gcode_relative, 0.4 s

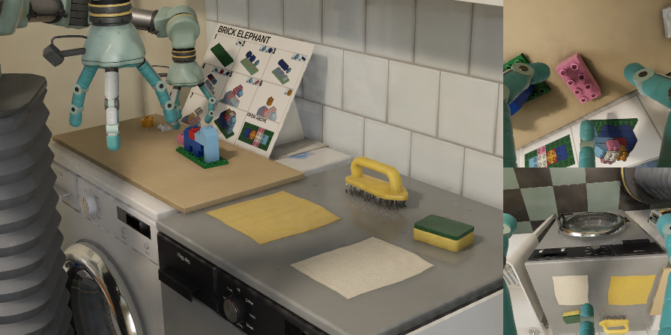R 400 -376 318, 0 0 -100, 0 100 0, 142, tips 0 -82 147, 71 41 147, -71 41 147. L 460 487 74, 0 0 -100, -49 87 0, 84, tips 0 50 147, 43 -25 147, -43 -25 147. Base. Camera 554 -1562 664, 3 94 -34, 100 -4 -3

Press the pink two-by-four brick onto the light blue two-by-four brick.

T2 G91 G1 X1.2 Y0.0 Z-28.8 A0.1 B-0.1 C0.0 S83.6
